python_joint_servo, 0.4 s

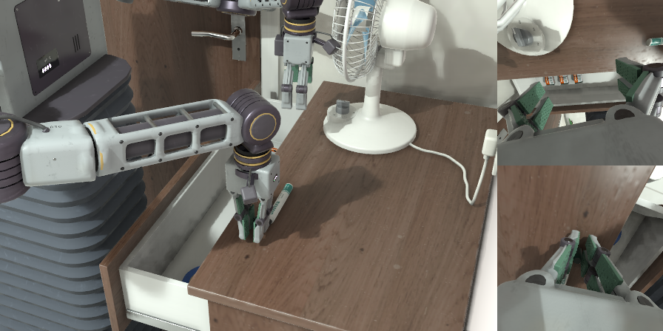R joints 90 40 -96 91 -90 84 -39, 609 -165 981, 0 1 -100, -100 0 0, 15. L joints 68 39 -56 99 76 -111 65, 576 174 1071, -1 -2 -100, 21 -98 1, 112. Torso joints 385. Camera 972 -1040 1770, -32 76 -57, 93 38 -2
right.servo_j([1.571, 0.695, -1.670, 1.594, -1.572, 1.466, -0.676])
right.gripper.move(0.015)
left.servo_j([1.189, 0.675, -0.978, 1.725, 1.327, -1.935, 1.134])
left.gripper.move(0.112)
torso.move(0.385)

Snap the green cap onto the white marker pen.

right.servo_j([1.571, 0.695, -1.670, 1.593, -1.572, 1.467, -0.675])
right.gripper.move(0.000)
left.servo_j([1.225, 0.566, -1.070, 1.705, 1.316, -1.901, 1.428])
